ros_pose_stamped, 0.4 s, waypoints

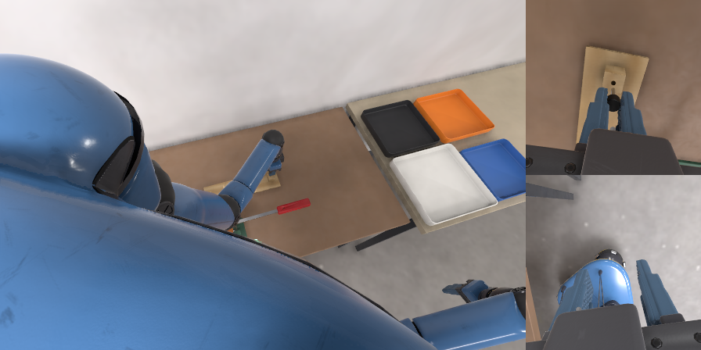R 351 -451 1004, 9 -6 -99, -50 -86 0, 50. L 502 241 869, 0 0 -100, -67 -74 0, 14. Base. Camera 84 32 1746, 39 23 -89, 51 -86 0
right_pose: {position: {x: 0.3507, y: -0.4510, z: 1.0041}, orientation: {x: 0.964, y: -0.260, z: 0.050, w: 0.016}}
right_gripper: {position: 0.0498}
left_pose: {position: {x: 0.5019, y: 0.2411, z: 0.8690}, orientation: {x: 0.932, y: -0.362, z: 0.001, w: 0.000}}
left_gripper: {position: 0.0145}
base: {forward: 0.0000, left: 0.0000, turn_left: 0.000}

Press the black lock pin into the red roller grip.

right_pose: {position: {x: 0.3507, y: -0.4511, z: 1.0040}, orientation: {x: 0.964, y: -0.260, z: 0.050, w: 0.016}}
left_pose: {position: {x: 0.4680, y: 0.2083, z: 0.9475}, orientation: {x: 0.932, y: -0.362, z: 0.002, w: 0.000}}
left_gripper: {position: 0.0001}
